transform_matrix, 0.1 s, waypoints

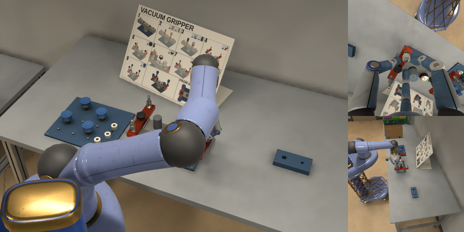R 248 -382 178, 0 0 -100, 53 85 0, 26, tips 0 -21 147, 19 11 146, -18 10 146. Base. Camera -682 -165 1145, 72 -10 -68, -13 -99 1
matrix: -0.849 0.529 0.001 0.248 0.529 0.849 -0.003 -0.382 -0.002 -0.002 -1.000 0.178; gripper: 0.026; thumb: 0.000 -0.021 0.147; index: 0.019 0.011 0.146; middle: -0.018 0.010 0.146
base: 0.000 0.000 0.000

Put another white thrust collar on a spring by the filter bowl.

matrix: -0.849 0.529 -0.006 0.249 0.529 0.849 -0.003 -0.381 0.003 -0.006 -1.000 0.183
base: 0.000 0.000 0.001
